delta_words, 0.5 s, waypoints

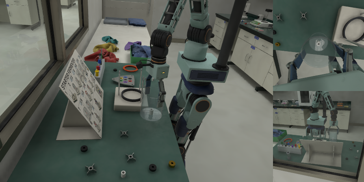R 116 495 802, 0 100 0, -42 0 91, 109. Base. Camera 642, 4 50 87, 100 -8 0

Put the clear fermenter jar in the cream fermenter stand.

R left 22 up 156 away 40 cw 6 close 13
